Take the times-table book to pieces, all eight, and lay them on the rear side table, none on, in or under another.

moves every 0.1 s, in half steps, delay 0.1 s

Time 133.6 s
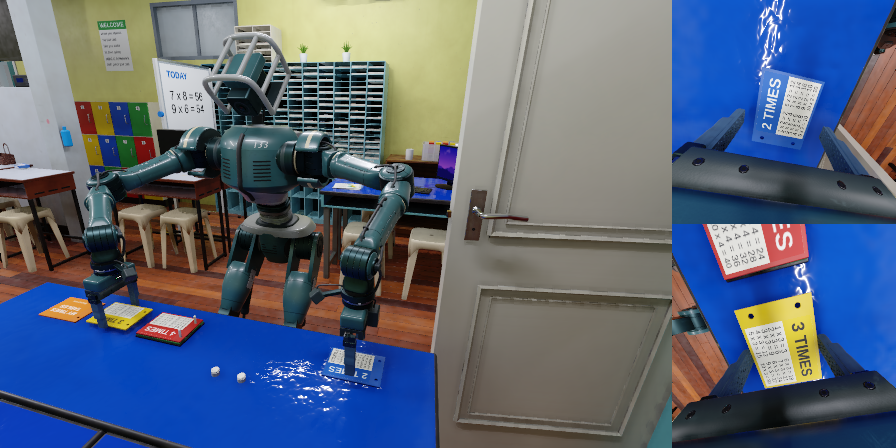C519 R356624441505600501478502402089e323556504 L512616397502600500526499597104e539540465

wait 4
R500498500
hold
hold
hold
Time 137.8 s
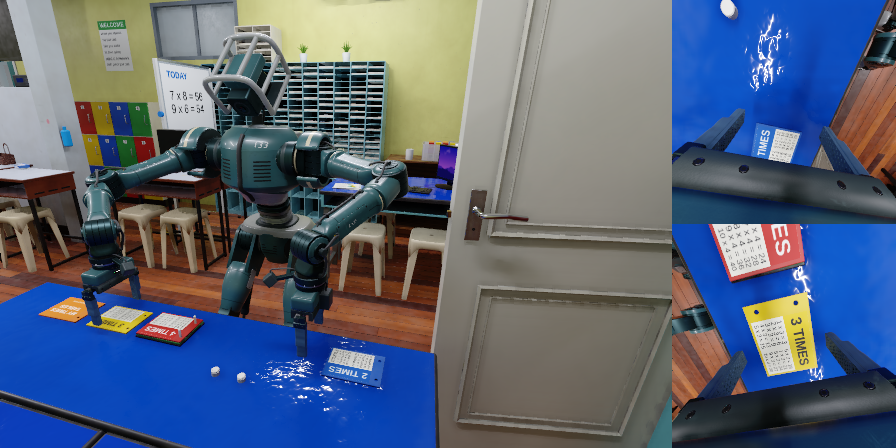C519 R356619441505600500478501402110e322555504 L486611404503600500525499597104e533538460

R494480507 L423500519e464500476
R490482513 L423500519e465500478
R484480518 L422500520e457502475
R481480523 L422500520e452502474
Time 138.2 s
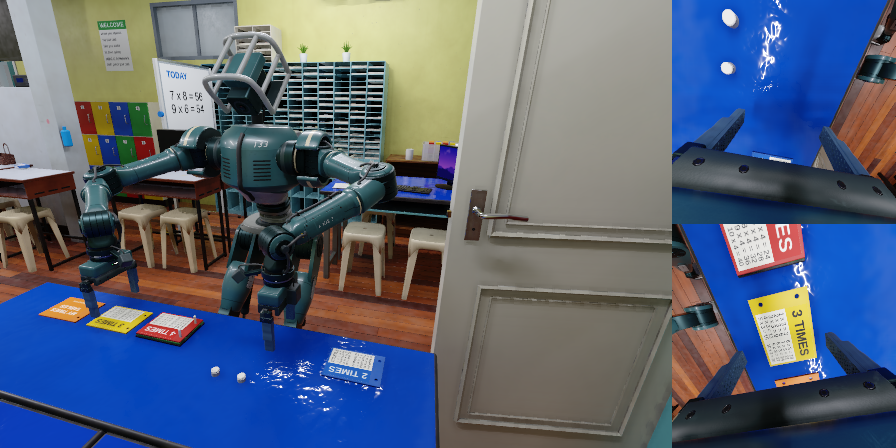C519 R355614443505600500478501402110e320552506 L468611408503600500525499597104e525538455

R481478523 L421498518
R482478525 L422500520
R481478527 L423502519
R481478527 L423502519
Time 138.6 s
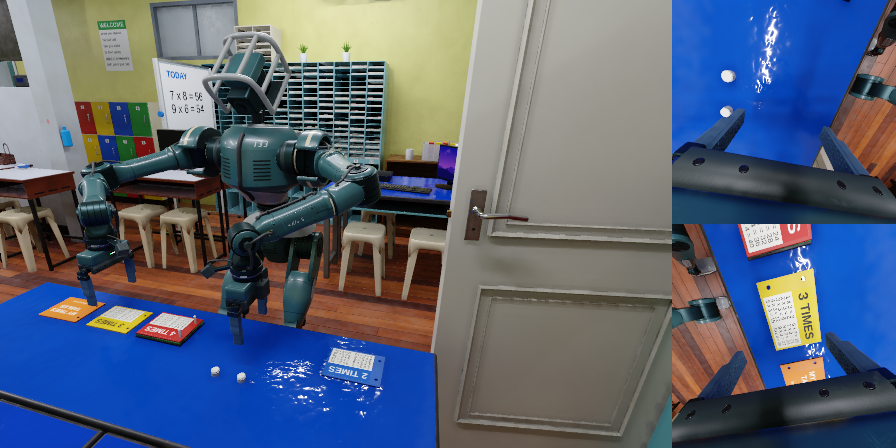C519 R350609449505600500478501402110e315550511 L451611413503600500525499597104e514539450

R480478526 L423502517e438504483
R480478526 L423504517e435500484
R480480526 L425502518
R480480526 L423500517
